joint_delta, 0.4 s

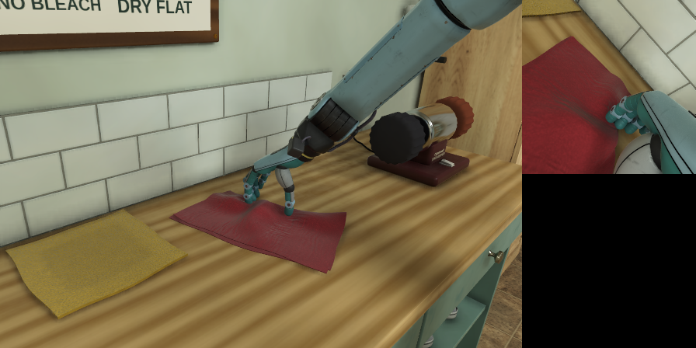R joints 59 38 9 100 53 12 -75, 694 -557 899, 2 -1 -100, 88 -47 2, 74, tips 15 2 124, 21 91 126, 3 91 125, -12 91 122, -28 93 108. Torso joints 584. Camera 710 195 1285, 0 -92 -39, -100 -2 3

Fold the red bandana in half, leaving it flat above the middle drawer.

R503503504500501497497499t500500500i499501500m501500500r500500500l500500500
